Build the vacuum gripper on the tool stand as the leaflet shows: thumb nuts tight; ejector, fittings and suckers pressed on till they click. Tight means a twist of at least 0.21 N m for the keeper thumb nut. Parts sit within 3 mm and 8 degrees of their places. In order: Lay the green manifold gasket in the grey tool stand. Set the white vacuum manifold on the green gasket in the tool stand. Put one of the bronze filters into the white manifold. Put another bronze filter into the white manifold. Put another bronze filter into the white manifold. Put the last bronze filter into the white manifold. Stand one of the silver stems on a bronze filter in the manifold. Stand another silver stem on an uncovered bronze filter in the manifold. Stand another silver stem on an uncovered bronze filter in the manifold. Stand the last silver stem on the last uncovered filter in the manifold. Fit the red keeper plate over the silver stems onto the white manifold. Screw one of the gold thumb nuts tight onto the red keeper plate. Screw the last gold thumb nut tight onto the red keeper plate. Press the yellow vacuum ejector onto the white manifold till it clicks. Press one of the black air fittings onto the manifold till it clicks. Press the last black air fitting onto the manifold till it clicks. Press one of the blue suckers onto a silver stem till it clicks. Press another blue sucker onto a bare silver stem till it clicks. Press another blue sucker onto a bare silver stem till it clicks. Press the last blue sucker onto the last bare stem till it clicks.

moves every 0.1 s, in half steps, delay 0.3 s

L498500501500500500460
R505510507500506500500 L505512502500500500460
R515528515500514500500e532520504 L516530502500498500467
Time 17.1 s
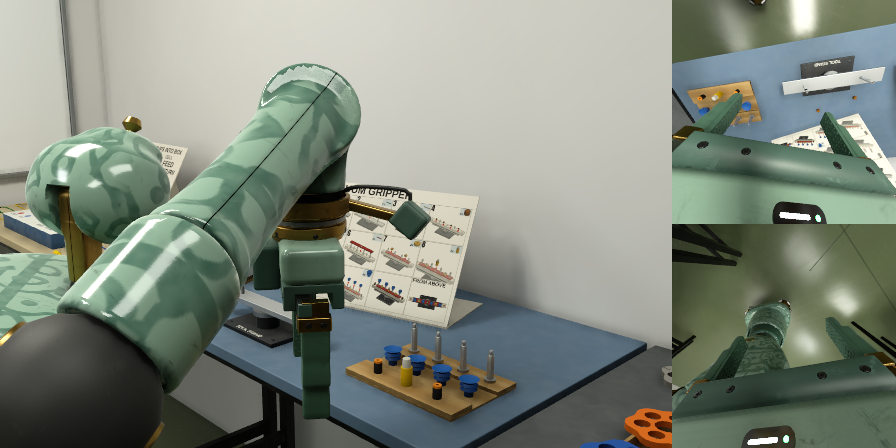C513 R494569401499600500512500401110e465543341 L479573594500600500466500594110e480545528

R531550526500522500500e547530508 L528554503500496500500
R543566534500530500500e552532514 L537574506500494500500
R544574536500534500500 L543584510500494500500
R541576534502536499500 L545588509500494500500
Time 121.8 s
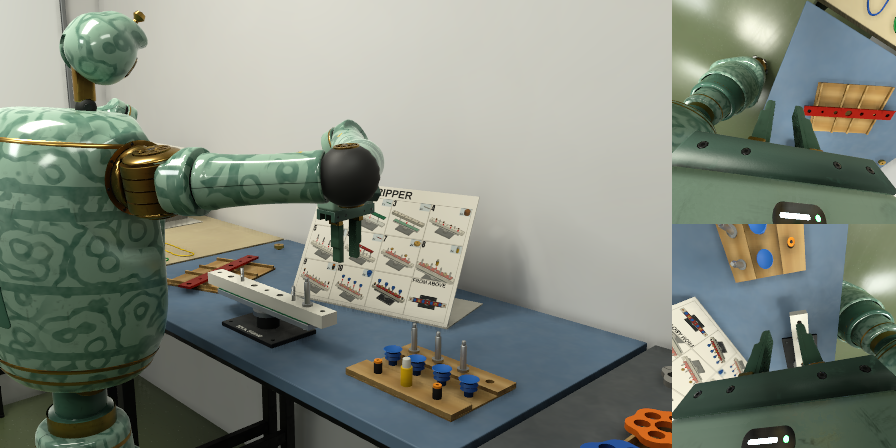C513 R506598595499600501431500428034e504545521 L373592690500600500561500579026e301549696

R589524453499508497500
R588532455499508497500
R585540456499508497500
R579550459498508499500
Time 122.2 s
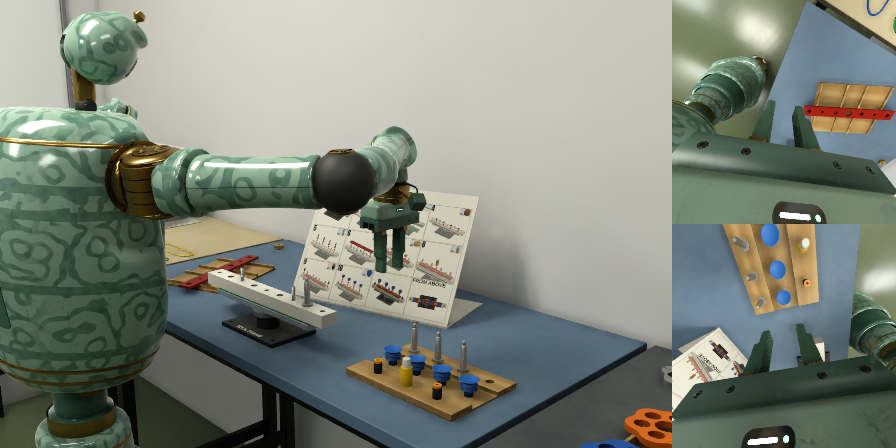C513 R526601584499600500426500432034e502546516 L373592690500600500561500579026e301549696

R575560461498510499500
R568564464499508497500
R560562471499506497500
R540550480501506498500
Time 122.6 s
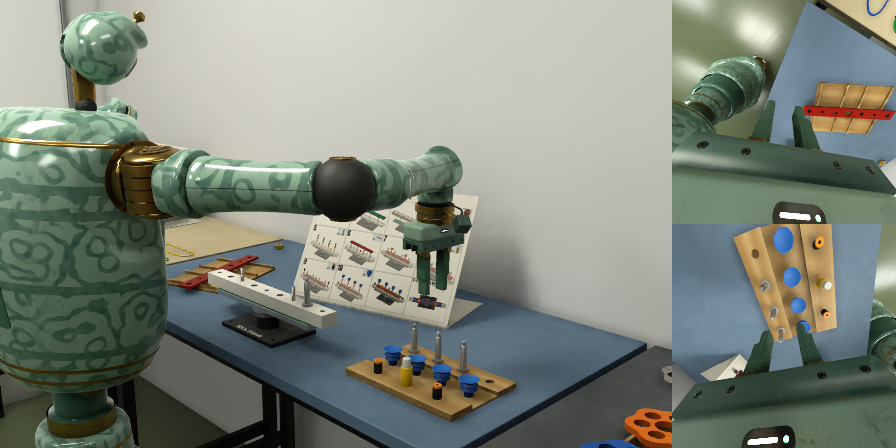C513 R545609575499600500422499437034e502549516 L373592690500600500561500579026e301549696

R520538491
R508524495499500497500
R503510499
R500502500
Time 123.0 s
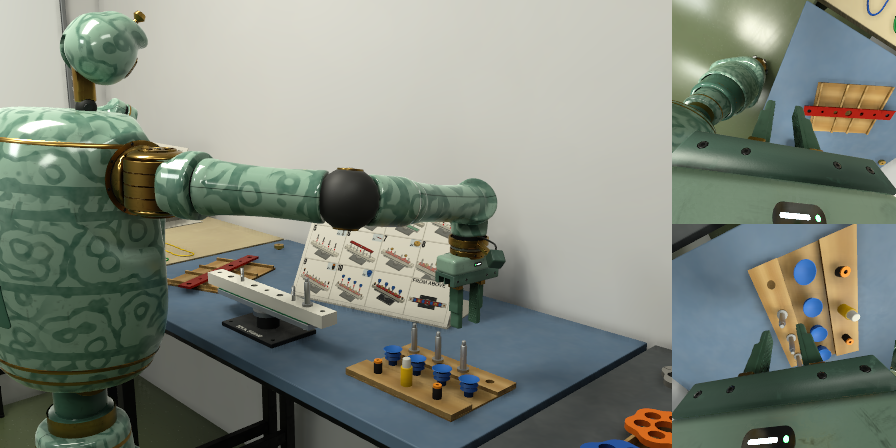C513 R557622568499600500419499441034e504553521 L373592690500600500561500579026e301549696

hold
hold
hold
hold
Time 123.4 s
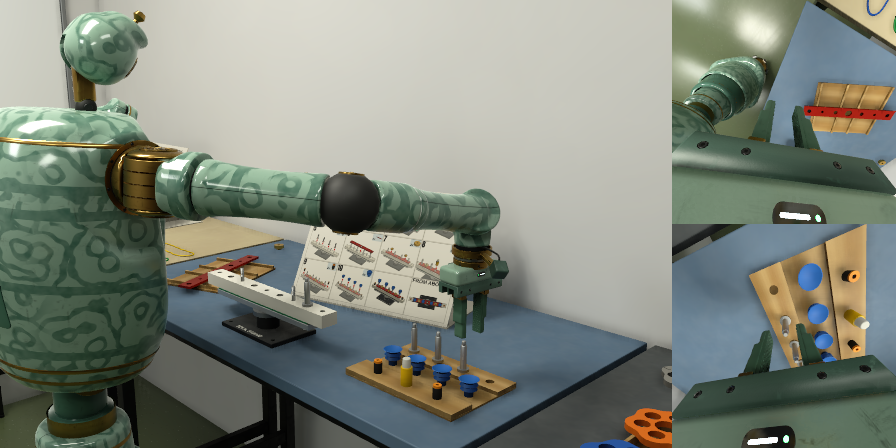C513 R558625568500600500419500441034e504555522 L373592690500600500561500579026e301549696

R494514510
R487530518
R490540513497500501500
R497542505
R499538502
R500532500
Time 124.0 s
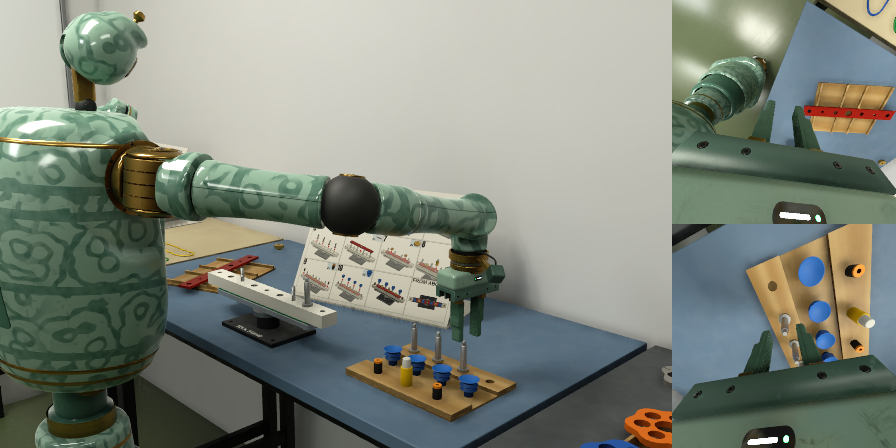C513 R557629570500600500419500441034e504556523 L373592690500600500561500579026e301549696

R501520498
R498510499
hold
hold
